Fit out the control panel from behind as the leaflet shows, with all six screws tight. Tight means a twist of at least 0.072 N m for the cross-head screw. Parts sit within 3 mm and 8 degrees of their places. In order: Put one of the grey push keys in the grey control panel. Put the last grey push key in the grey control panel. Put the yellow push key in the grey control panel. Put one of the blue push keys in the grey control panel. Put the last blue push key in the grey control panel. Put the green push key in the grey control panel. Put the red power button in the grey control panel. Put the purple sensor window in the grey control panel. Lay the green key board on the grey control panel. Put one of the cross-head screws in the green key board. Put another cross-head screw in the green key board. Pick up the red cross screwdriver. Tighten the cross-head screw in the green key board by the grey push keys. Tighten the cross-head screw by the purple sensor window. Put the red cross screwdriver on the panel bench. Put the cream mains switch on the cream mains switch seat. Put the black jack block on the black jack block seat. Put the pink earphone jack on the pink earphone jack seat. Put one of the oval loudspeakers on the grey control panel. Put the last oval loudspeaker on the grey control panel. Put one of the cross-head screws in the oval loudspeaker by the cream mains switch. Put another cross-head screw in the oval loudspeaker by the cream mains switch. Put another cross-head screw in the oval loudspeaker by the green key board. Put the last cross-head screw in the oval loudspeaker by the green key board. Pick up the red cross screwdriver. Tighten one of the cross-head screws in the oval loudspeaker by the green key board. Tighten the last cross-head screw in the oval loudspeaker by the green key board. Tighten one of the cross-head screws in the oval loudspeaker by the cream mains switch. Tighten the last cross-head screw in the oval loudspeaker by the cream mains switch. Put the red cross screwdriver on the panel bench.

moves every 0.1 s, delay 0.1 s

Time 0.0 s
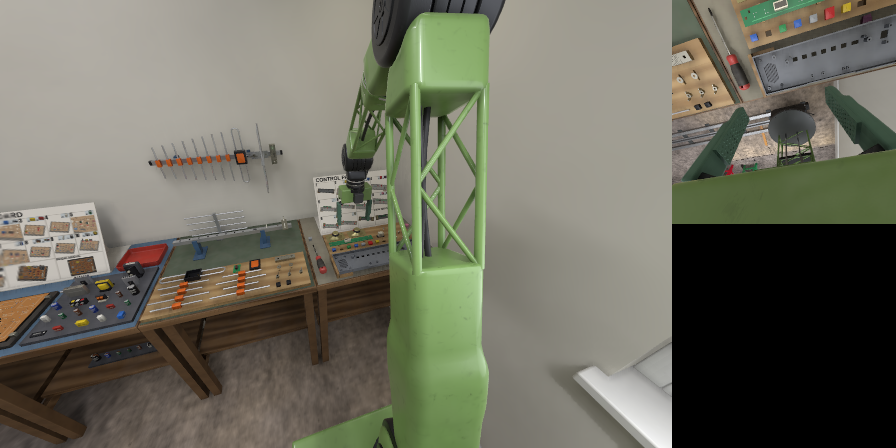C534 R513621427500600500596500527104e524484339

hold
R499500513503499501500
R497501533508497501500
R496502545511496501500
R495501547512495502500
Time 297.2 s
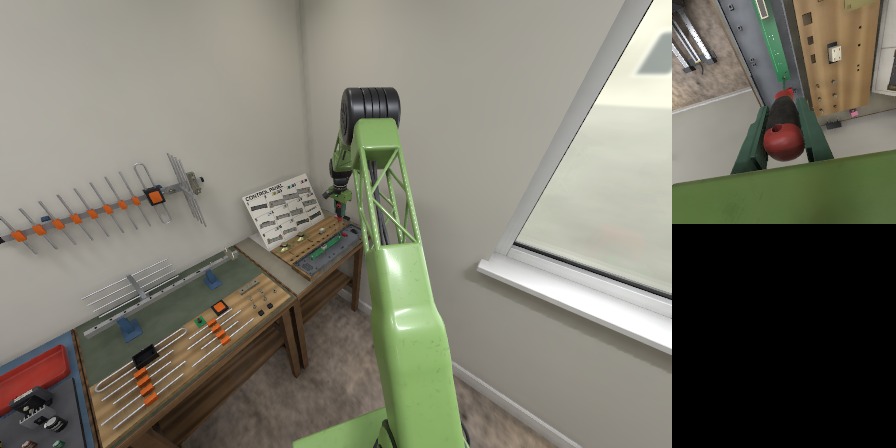C534 R502652486500600501431499572032e515523392

R500504502499518500500
R500504500500519500500
R500504500500518500500
R500504500500518500500
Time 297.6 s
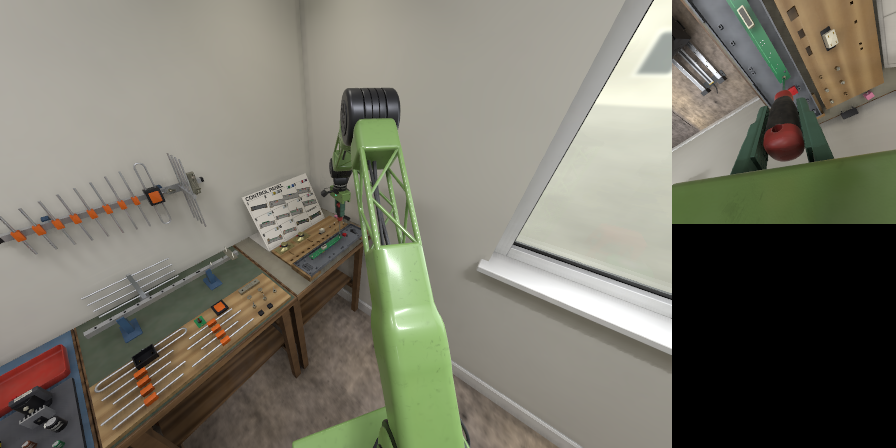C534 R502652487500600501453499588032e515523392

R500504500500518500500
R500504500500518500500
R500504500500518500500
R500504500500519500500
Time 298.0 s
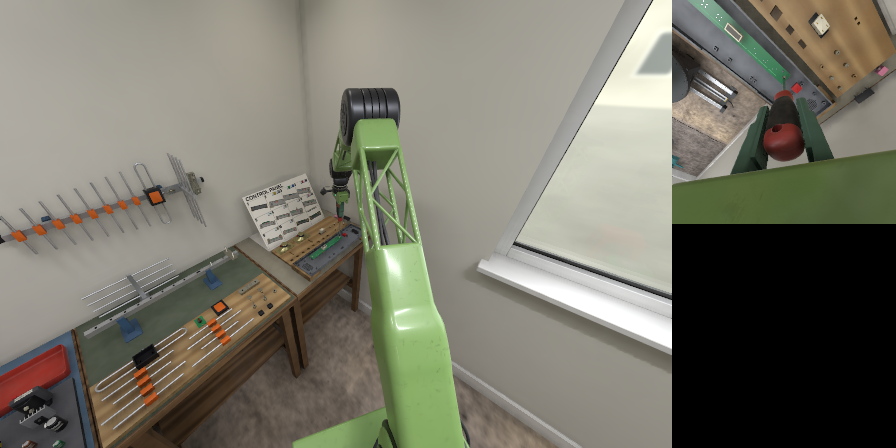C534 R502652487500600500479500598032e515523392

R500504500500519500500
R499504500500518499500
R500505500500518500500
R500504500500518500500
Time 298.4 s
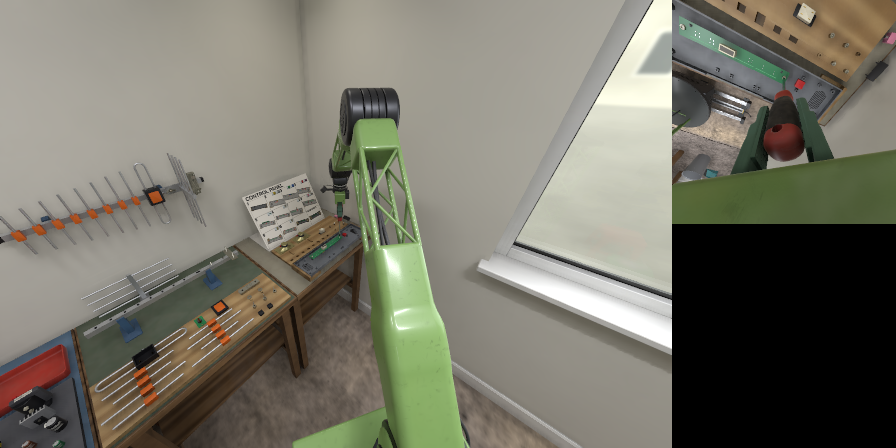C534 R502652487501600501507499600032e515523392

R500504500500518500500
R500504500500518500500
R500504500500518500500
R500505500500519500500
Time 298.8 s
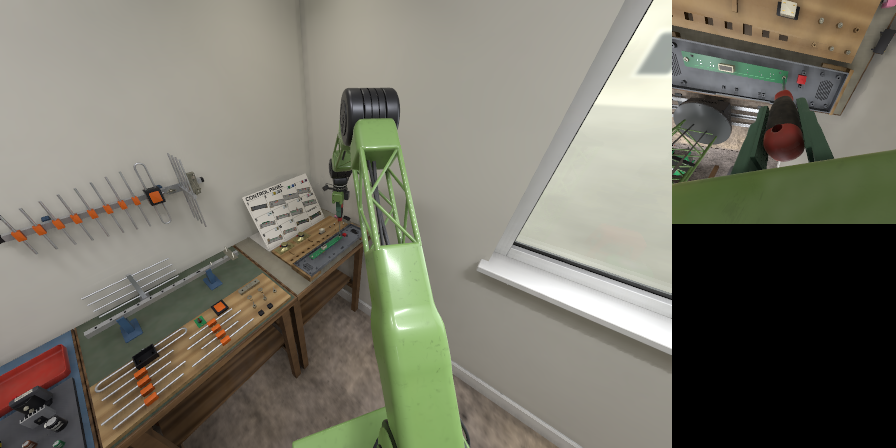C534 R502652487500600500534499594032e515523392

R500504500500519500500
R500504500500518500500
R500504500500518500500
R500505500500518500500
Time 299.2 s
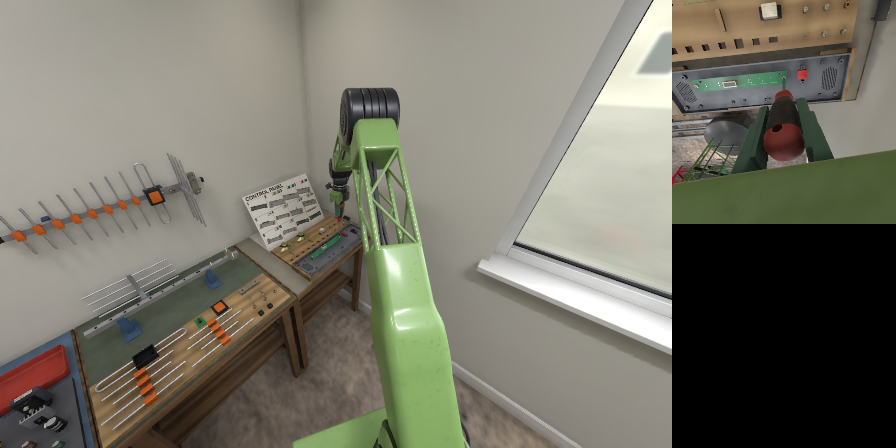C534 R502652487501600501559499581032e515523392

R500504500500518500500
R500504500500518500500
R500504500500519500500
R500504500500519500500
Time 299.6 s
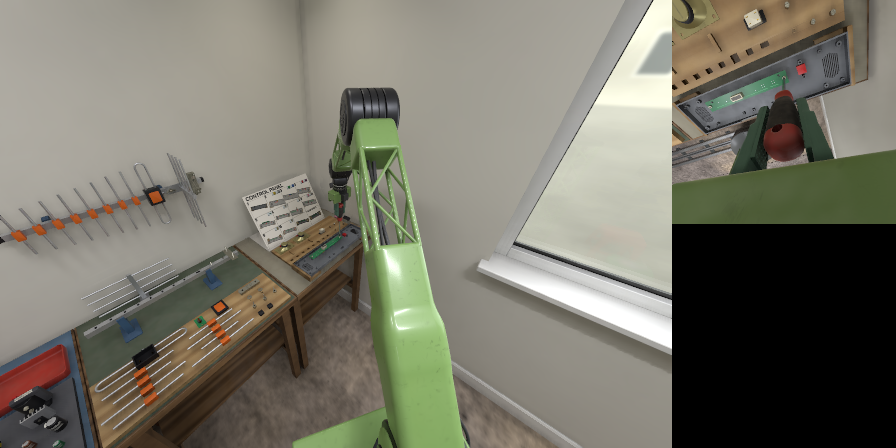C534 R502652487501600501579499562032e515523392

R500505500500518500500
R500504500500518500500
R500504500500518500500
R500504500500518500500
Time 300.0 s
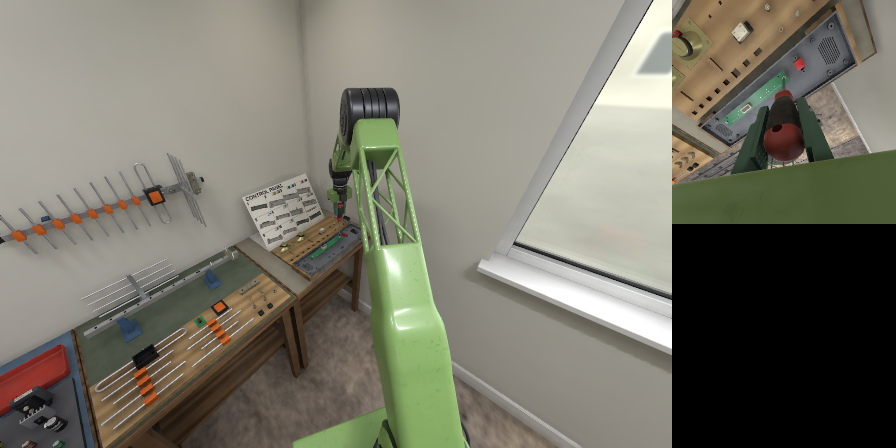C534 R502652487501600501593499538032e515523392

R500504500500518500500
R500505500500518500500
R500504500500519500500
R500504500500519500500
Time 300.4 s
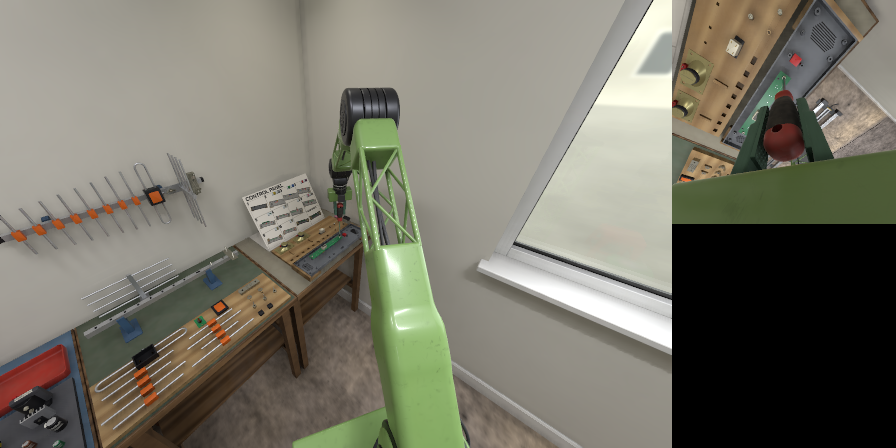C534 R502652487501600501599499514032e515523392

R500504500500518500500
R500504500500518500500
R500505500500518500500
R500504500500518500500
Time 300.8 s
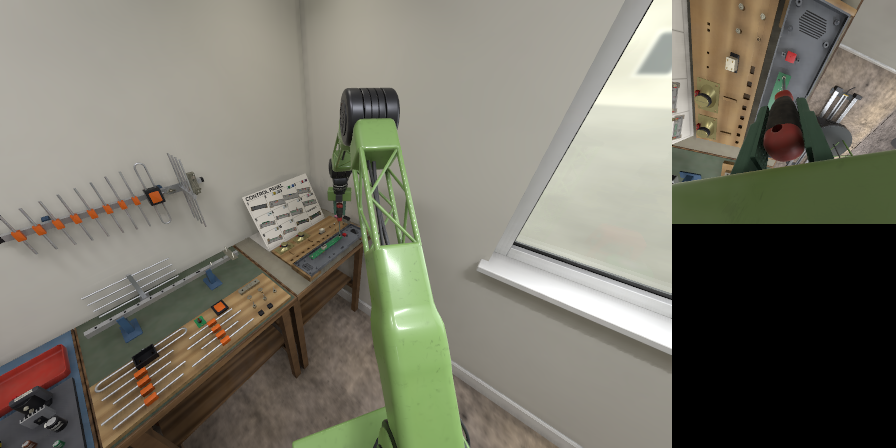C534 R502652487501600501599499483032e515523392

R500504500500518500500
R500504500500518500500
R500505500500518500500
R500504501499519500500
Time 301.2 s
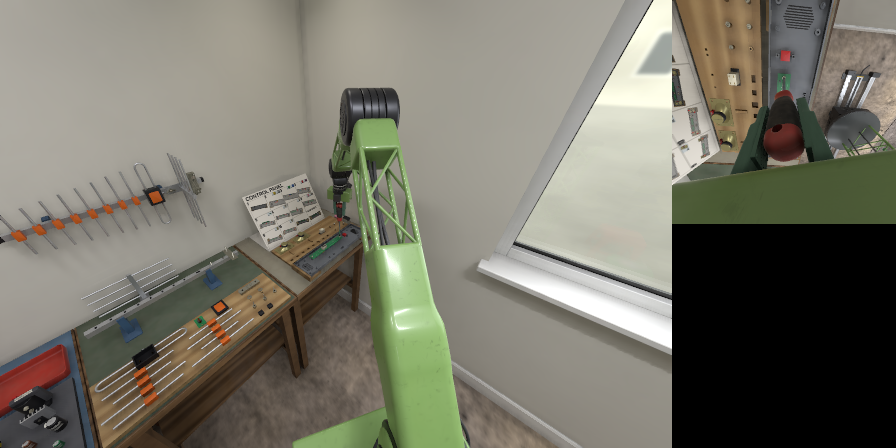C534 R502652487501600501592500460032e515523392

R500504500500519500500
R500504500500518500500
R500504500500518500500
R500505500500518500500
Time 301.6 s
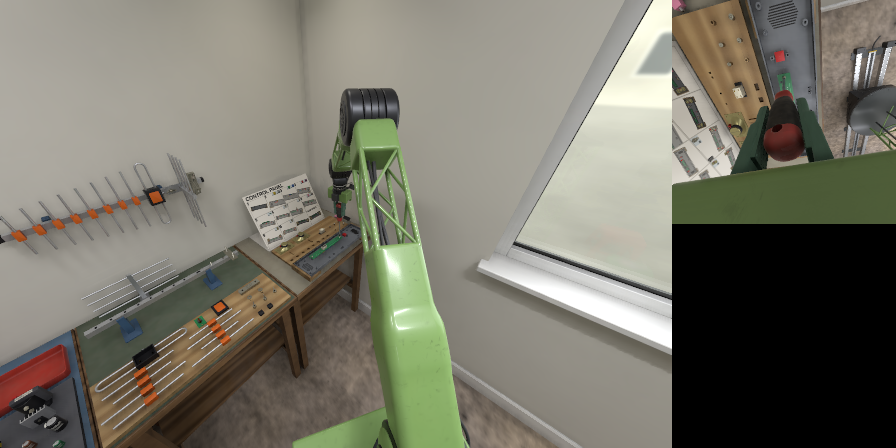C534 R502652487501600500575499433032e515523392

R500505500500518500500
R500504500500518500500
R500504500500518500500
R500504500500519500500
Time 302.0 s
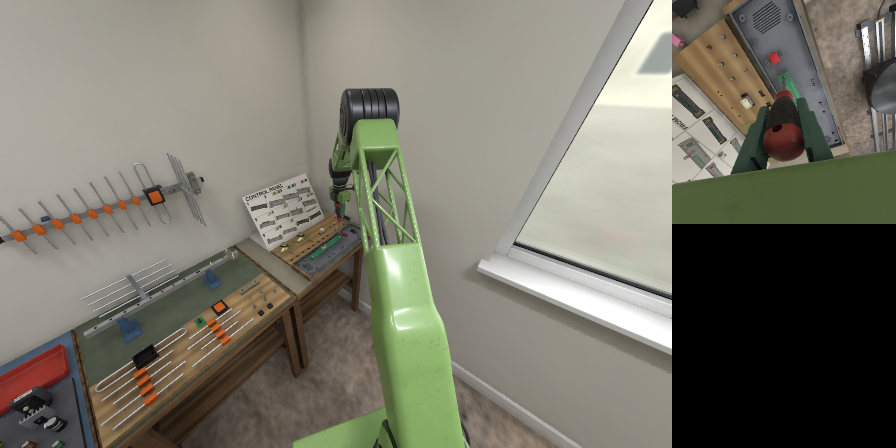C534 R502652487501600501554500416032e515523392

R500505500500519500500
R500505500500518500500
R500504500500518500500
R500504500500518500500
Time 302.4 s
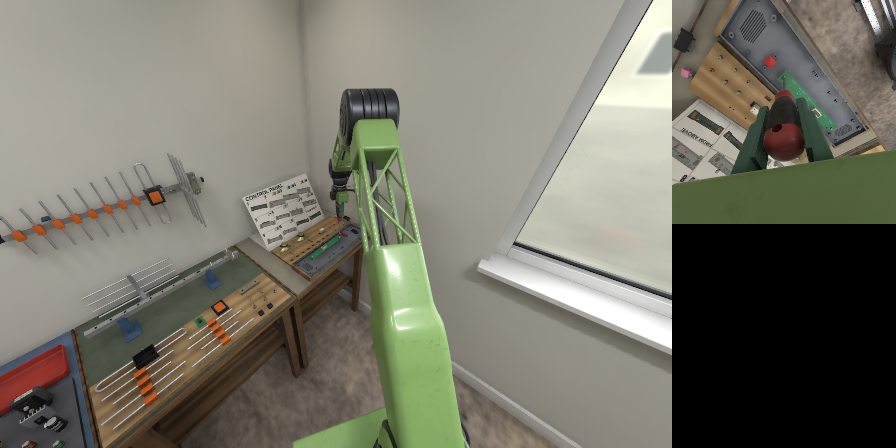C534 R502652487501600500528500404032e515523392

R500504500500518500500
R500505500500518500500
R500504500500518500500
R500504500500519500500
